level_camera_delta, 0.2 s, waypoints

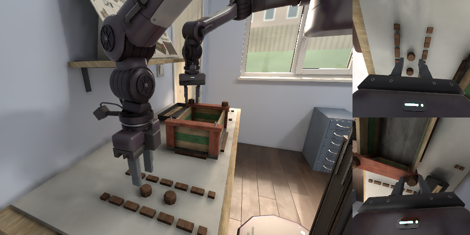R 66 186 732, 0 100 0, -100 0 -4, 38. L -84 253 316, 0 100 -1, 37 1 93, 40. Camera 323, -1 34 94, 100 3 0

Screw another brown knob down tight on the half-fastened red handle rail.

R500500500500500500462 L500500500500500500500
